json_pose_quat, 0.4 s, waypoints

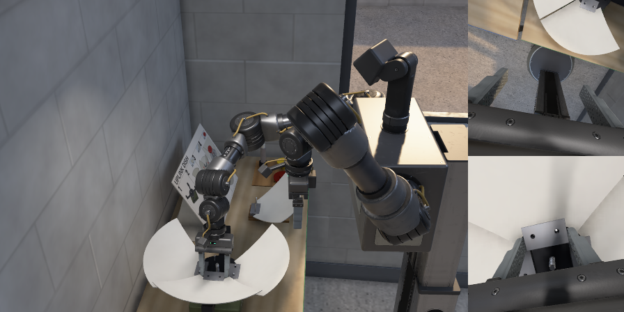R 538 38 154, 2 30 -95, 100 -8 0, 64. L 300 125 470, 0 0 -100, 0 -100 0, 110. Base. Camera 362 1243 1351, 7 -84 -54, -100 -6 -3
{"right": {"position": [0.538, 0.038, 0.154], "rotation": [0.102, -0.726, -0.671, -0.110], "gripper": 0.064}, "left": {"position": [0.300, 0.125, 0.470], "rotation": [0.000, 1.000, 0.000, 0.000], "gripper": 0.110}, "base": [0.000, 0.000, 0.000]}

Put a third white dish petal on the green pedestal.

{"right": {"position": [0.539, 0.037, 0.142], "rotation": [0.103, -0.725, -0.671, -0.116], "gripper": 0.054}}
